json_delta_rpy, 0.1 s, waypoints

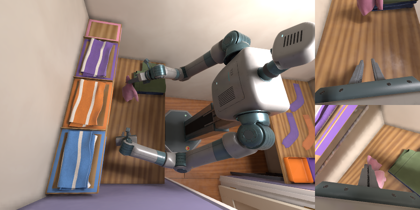R 612 -174 263, 65 -8 -75, -68 -50 -53, 3. L 619 155 85, 6 -45 -89, -99 -13 0, 29. Base. Camera 584 338 1202, -16 -35 -92, -98 -1 17

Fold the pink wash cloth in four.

{"right": {"position": {"x": 11.1, "y": -33.8, "z": 22.4}, "rotation": {"roll": 3.5, "pitch": -1.7, "yaw": -5.6}, "grip": 0.04}, "left": {"position": {"x": 0.5, "y": 1.1, "z": -0.8}, "rotation": {"roll": 0.6, "pitch": 0.1, "yaw": -0.6}}, "base": {"forward": -0.1, "left": -0.2, "turn_left": 0.0}}
